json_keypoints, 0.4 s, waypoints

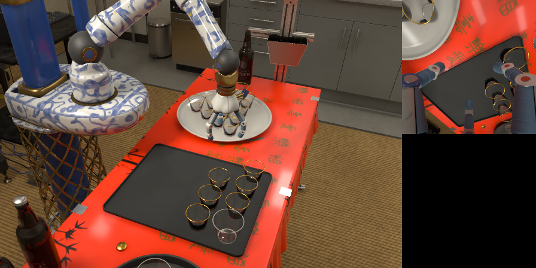R 515 82 145, 1 0 -100, 52 -85 1, 100, tips 0 -59 147, 50 29 146, -50 29 146. Base. Camera 822 -900 865, -30 75 -58, 93 38 1
{"arm": {"points": [514.5, 82.4, 264.9, 483.8, 133.0, 144.5, 546.5, 30.7, 145.3], "thumb": [0.0, -58.5, 146.7], "index": [49.7, 29.0, 146.1], "middle": [-50.1, 28.9, 146.5]}, "base": [0.0, 0.0, 0.000]}

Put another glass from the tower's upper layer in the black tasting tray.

{"arm": {"points": [498.4, 185.5, 272.7, 448.0, 218.1, 152.6, 549.2, 152.2, 152.9], "thumb": [0.0, -58.6, 146.7], "index": [50.0, 29.1, 146.1], "middle": [-50.5, 29.0, 146.4]}, "base": [0.1, -0.1, 0.000]}
